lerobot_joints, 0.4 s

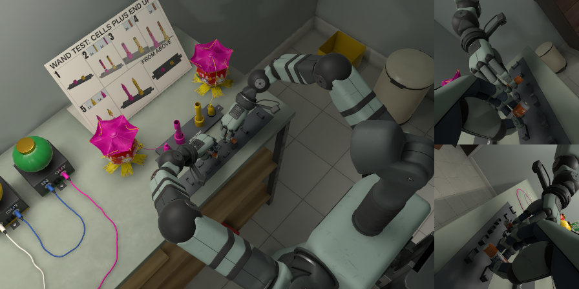R joints 124 2 -6 82 -63 -26 -62, 525 -60 866, 7 22 -97, -6 97 21, 10, tips 13 29 104, 20 51 105, 5 51 105, -8 34 53. L joints 123 18 22 90 -30 -29 -64, 523 23 872, -3 -30 -95, -19 94 -29, 10, tips 13 -28 104, 20 -50 106, 5 -50 105, -8 -34 52. Torso joints 620. Base. Camera 53 430 2010, 36 -34 -87, -71 -70 -3
{"right_j1.pos": 124.1, "right_j2.pos": 2.0, "right_j3.pos": -6.3, "right_j4.pos": 82.0, "right_j5.pos": -63.0, "right_j6.pos": -25.7, "right_j7.pos": -62.3, "right_grip.pos": 12, "right_thumb_x.pos": 12.6, "right_thumb_y.pos": 28.8, "right_thumb_z.pos": 104.4, "right_index_x.pos": 20.1, "right_index_y.pos": 50.9, "right_index_z.pos": 105.2, "right_middle_x.pos": 5.1, "right_middle_y.pos": 51.4, "right_middle_z.pos": 105.0, "right_ring_x.pos": -8.4, "right_ring_y.pos": 33.8, "right_ring_z.pos": 52.7, "left_j1.pos": 123.1, "left_j2.pos": 17.7, "left_j3.pos": 21.8, "left_j4.pos": 90.0, "left_j5.pos": -30.1, "left_j6.pos": -28.6, "left_j7.pos": -64.2, "left_grip.pos": 12, "left_thumb_x.pos": 12.5, "left_thumb_y.pos": -27.8, "left_thumb_z.pos": 104.4, "left_index_x.pos": 19.6, "left_index_y.pos": -50.2, "left_index_z.pos": 105.5, "left_middle_x.pos": 5.0, "left_middle_y.pos": -50.1, "left_middle_z.pos": 105.2, "left_ring_x.pos": -8.4, "left_ring_y.pos": -33.6, "left_ring_z.pos": 52.2, "t1.pos": 619.7, "forward.pos": 0.0, "left.pos": 0.0, "turn_left.pos": 0.0}

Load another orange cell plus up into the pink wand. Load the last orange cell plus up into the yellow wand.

{"right_j1.pos": 130.5, "right_j2.pos": 1.2, "right_j3.pos": -8.0, "right_j4.pos": 83.3, "right_j5.pos": -65.6, "right_j6.pos": -20.7, "right_j7.pos": -73.7, "right_grip.pos": 0, "right_thumb_x.pos": 13.7, "right_thumb_y.pos": 37.3, "right_thumb_z.pos": 101.8, "right_index_x.pos": 19.4, "right_index_y.pos": 46.3, "right_index_z.pos": 103.7, "right_middle_x.pos": 5.1, "right_middle_y.pos": 47.4, "right_middle_z.pos": 104.0, "right_ring_x.pos": -8.3, "right_ring_y.pos": 33.8, "right_ring_z.pos": 49.5, "left_j1.pos": 125.1, "left_j2.pos": 27.5, "left_j3.pos": 27.6, "left_j4.pos": 95.8, "left_j5.pos": -25.4, "left_j6.pos": -16.5, "left_j7.pos": -44.8, "left_grip.pos": 0, "left_thumb_x.pos": 12.5, "left_thumb_y.pos": -34.5, "left_thumb_z.pos": 102.2, "left_index_x.pos": 19.6, "left_index_y.pos": -46.2, "left_index_z.pos": 104.5, "left_middle_x.pos": 5.0, "left_middle_y.pos": -47.1, "left_middle_z.pos": 104.2, "left_ring_x.pos": -8.4, "left_ring_y.pos": -33.6, "left_ring_z.pos": 49.2, "t1.pos": 619.5, "forward.pos": 0.1, "left.pos": 0.0, "turn_left.pos": 0.0}
